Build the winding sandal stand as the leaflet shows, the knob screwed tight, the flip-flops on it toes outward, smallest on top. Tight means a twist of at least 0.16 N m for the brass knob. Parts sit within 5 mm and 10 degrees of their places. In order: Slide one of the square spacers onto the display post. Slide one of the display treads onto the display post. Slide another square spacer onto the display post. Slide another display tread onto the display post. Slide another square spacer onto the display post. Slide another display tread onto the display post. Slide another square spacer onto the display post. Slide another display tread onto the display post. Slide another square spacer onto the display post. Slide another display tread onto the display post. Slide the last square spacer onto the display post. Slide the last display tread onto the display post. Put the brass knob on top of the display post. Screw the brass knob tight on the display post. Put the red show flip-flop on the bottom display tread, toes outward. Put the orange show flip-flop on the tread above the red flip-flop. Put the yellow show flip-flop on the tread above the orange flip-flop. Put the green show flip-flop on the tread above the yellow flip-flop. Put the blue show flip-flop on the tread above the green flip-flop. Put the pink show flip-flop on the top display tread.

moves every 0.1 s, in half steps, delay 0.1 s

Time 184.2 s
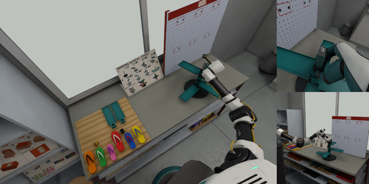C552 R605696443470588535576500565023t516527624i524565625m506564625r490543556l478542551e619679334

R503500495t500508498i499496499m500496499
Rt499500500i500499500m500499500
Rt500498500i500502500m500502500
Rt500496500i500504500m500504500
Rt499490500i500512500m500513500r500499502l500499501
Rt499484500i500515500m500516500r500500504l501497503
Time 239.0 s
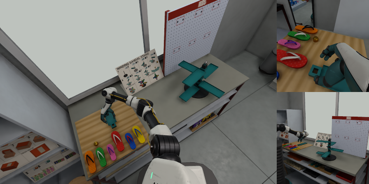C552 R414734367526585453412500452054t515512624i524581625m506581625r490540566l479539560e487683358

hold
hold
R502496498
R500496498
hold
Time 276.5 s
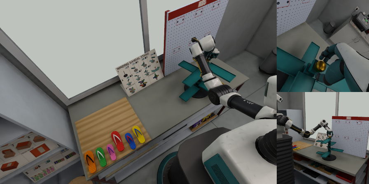C552 R603671444500600499564501577038t516520624i524574626m506574626r490541561l478539556e597664356

R499496496500386500500r500500502l501500502
R498494498500388500500r500500502l501500502
R498494498500386500500
R497494497500388502500r500499501l500500501
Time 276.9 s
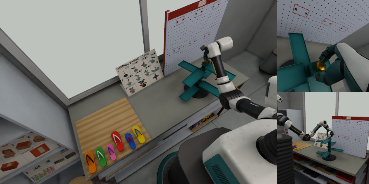C552 R603671444501600499496501600038t515520624i524573626m507574626r490541564l479539559e610667355

R499494496500388502500r500499501
R500494498498390502500
R500494498498394502500r500500501
R497494497499406504500
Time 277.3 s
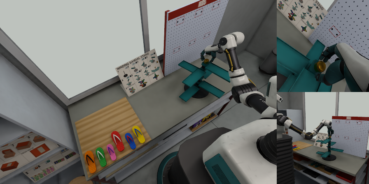C552 R603671444502600500418501557038t515520624i524573626m507574626r490540566l479539560e623654362

R499494496500424502500
R499494496500436500500
R499494494500454500500
R497494495500476500500
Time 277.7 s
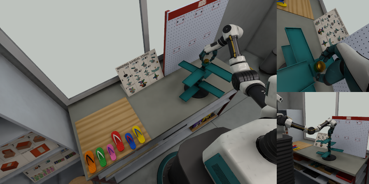C552 R603671444501600500401501511038t515520624i524573626m507574626r490540566l479539560e619641369

R499496494500494500500
hold
hold
Rt500505500i500494500m500494500
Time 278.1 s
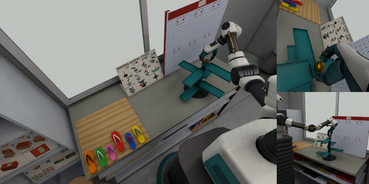C552 R603671444500600500400500501038t515520624i524573626m507574626r490540566l479539560e617637371

hold
Rt500505500i500494500m500494500
Rt499504500i500494500m500494500
Rt500501500i500498500m500499500
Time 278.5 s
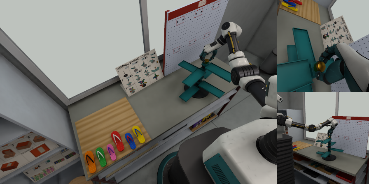C552 R603671444500600500400500501028t515524625i524567626m507568626r490540566l479539560e617637371

Rt500507498i499496498m500497498r500500499l500500499
Rt501514497i499494498m499494497r500500497l501500497
Rt501518495i499492497m499492496
R499496496500512500500i499491498r500500497l501501497
R499496496500536500500i499490497m500492497r500500497l501500497
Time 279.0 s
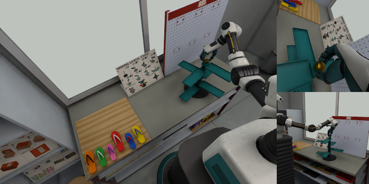C552 R603671444500600500400500504025t515526624i524567625m506566625r490540563l479539557e618638370

R499496494502554500500l500500498
R499496494502570500500t502516496r500500497l500500498
R497496497500586500500
R497496497500598500500m500492498r500501497l500501498
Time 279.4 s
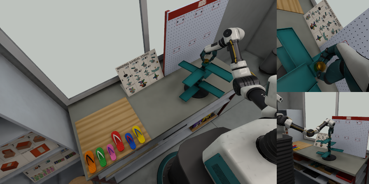C552 R603671444501600500410501544025t514526624i524566625m506566625r490540560l479539554e623651364

R497496497500606500500
R497496497500612500500
R497498497500612500500t504517496r500501498l500501498
R497498497500614500500
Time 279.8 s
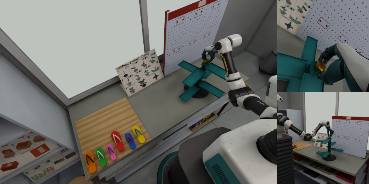C552 R603671444500600500477500597025t514526624i524566625m506566625r490541557l479541552e615666355

R497498497500612500500
R497498497498612498500r499501499l500501500
R497498497498612498500
R497498497498612498500
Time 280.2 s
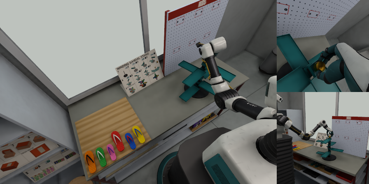C552 R603671444499600500556501583025t515526624i524566625m506566625r490542556l478542551e597664356

R497498497498614498500
R497498497498606498500
R497498497498592498500
R497496497498564498500
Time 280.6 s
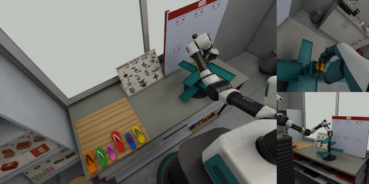C552 R603671445499600501598501521025t514526624i524566625m506566625r490542556l478542551e588649363

R497496497498530498500t505517495r500501500
hold
hold
R497496497500496500500t503513497i498492498m500495498
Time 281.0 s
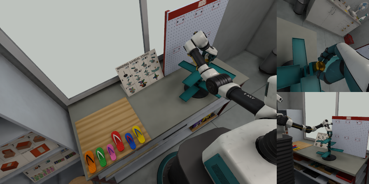C552 R603671444500600500600500508025t515526624i524566625m506566625r490543556l478542551e587644365

R498496498500490500500t501504499i499497499m500498499
R498498498500474500500t499499500i500501500m500501500
R498498498500452500500t499497500i500503500m500503500
R499498496500424500500t500495500i500505500m500505500
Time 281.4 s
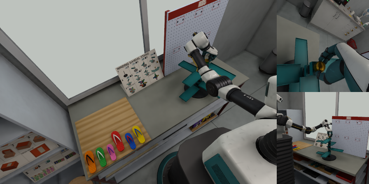C552 R603671445500600500598500521028t515525624i524568625m506567625r490543556l478542551e587647364

R500498498500404500500t500495500i500505500m500507500r500498503l501498503
R499498496500392500500t500497500r500499503l500499503
R499496496500390500500i500501500m500502500r500498506l501498505
R499496496500388500500r500499504l500499503
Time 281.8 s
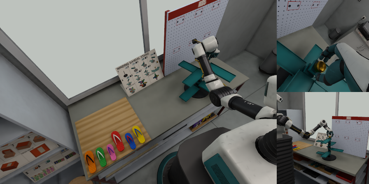C552 R603671444500600499552501586039t515520624i524573625m506574625r490541560l478540555e598664356

R499494496500386502500
R499496496500388502500r500500502l500500502
R500496498500388500500r500500502
R500496498500388500500r500500502
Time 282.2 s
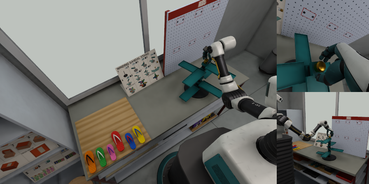C552 R603671444501600500481501598038t515520624i524573625m506574625r490541563l478540557e611667355

R499496496498390502500r500500502l501500502
R499496496498392502500r500500502
R500494498498394502500
R500494498498408502500
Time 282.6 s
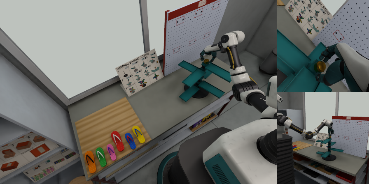C552 R603671444502600500411501546038t515520624i524573625m506574625r490541566l479540559e623653363

R499494496500426502500
R499494494500438502500
R499494494500458500500
R499494494500482500500
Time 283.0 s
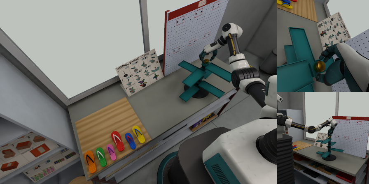C552 R603671444500600500400500505038t515520624i524573625m506574625r490541566l479540560e619640369

hold
hold
Rt500502500i500498500m500498500
Rt500505500i500495500m500495500
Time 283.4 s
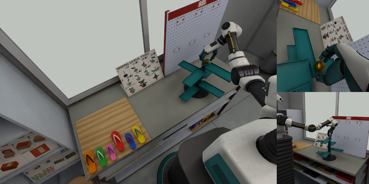C552 R603671444500600500400500501038t515520624i524573625m506573625r490541566l479540560e617637371

hold
Rt500504500i500495500m500495500
Rt500499500i500495500m500495500
Ri500495500m500495500
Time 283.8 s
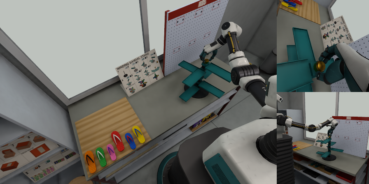C552 R603671444500600500400500501029t515524624i524567626m506568626r490541566l479540560e617637371

Rt500502500i499499500m500499500
Rt501511498i499497499m500498498r500500499l500500499
Rt501517496i499495498m500495497r500500497l500500497
Rt502518495i499492497m500493497
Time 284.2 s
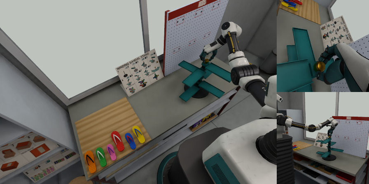C552 R603671444500600500400500501027t515525624i524567626m506567625r490541565l479540558e617637371

Ri499491497m500492497r500500497l501500497
R497496497500518500500r500500497l501501498
R497496497500542500500l501501498
R497496495500558500500i498491498r500500497l500500498
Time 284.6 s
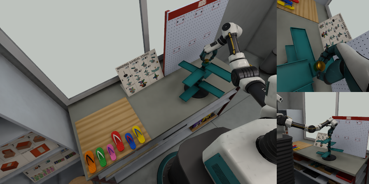C552 R603671444500600500401500515026t515526624i524567625m506566625r490541561l479540555e620643368

R499496496500576500500
R499496496500590500500t502517496r500501497l500500498
R497496497502602500500
R495496497500608500500
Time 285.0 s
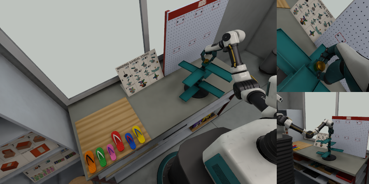C552 R603671444501600500429501571026t515526624i524567625m506566625r490541558l479540553e623659359

R497496497500612500500r500501498l500501498
R497496497500612500500
R497496497500612500500
R498498498500612498500
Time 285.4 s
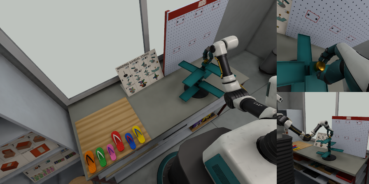C552 R603671444499600500504500600026t514526624i524566625m506566625r490542556l478541551e609667354

R498498498500612498500
R497498497498614498500
R498498498498612498500
R498498498498612498500
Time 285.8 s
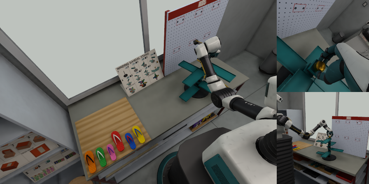C552 R603671444498600500569501572026t514526624i524566625m506566625r490542556l478541551e596663356

R497498497498602498500
R499498496498588498500
R499496496498554498500
R499496496500522498500t505517496r499501500l500501500
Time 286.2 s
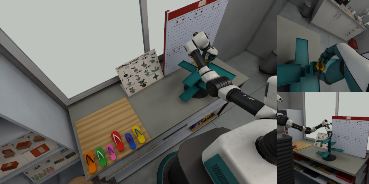C552 R603671445499600500600501510026t513525624i524566625m506566625r490542556l478541551e587645365

hold
hold
R499498496498498500500t504515496i499493498m500494498
R500498498498492500500t501506499i500497500m500497500
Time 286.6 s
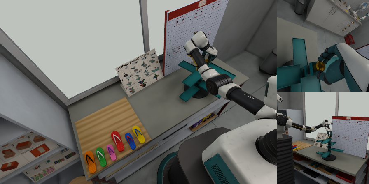C552 R603671444500600500600500508026t515525624i524566625m506566625r490543556l478542551e587645365

R500498498500472500500t499499500i500501500m500501500
R500498498500450500500t499497500i500503500m500503500
R497498497500424500500t499496500i500505500m500505500
R497498497500404500500t500496500i500504500
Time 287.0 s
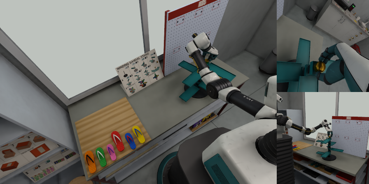C552 R603671445499600499594501534030t514523624i524568625m506568625r490543556l478542551e589651363

R499498494500394500500m500503500
R499496496502390500500t501499500i500502500r501498503l500500502
R499494496502390500500m500501500r501497504l501498505
R498494498500388500500m500501500r500498506l501497506
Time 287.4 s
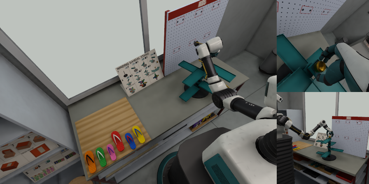C552 R603671444500600499533500594038t515520624i524573626m506572625r490541559l478542553e602666355

R498496498500386500500l500499503
R499496496500388502500r500499503l500500502
R499496496500388502500r500500502l500500502
R499496496498388502500r500500502
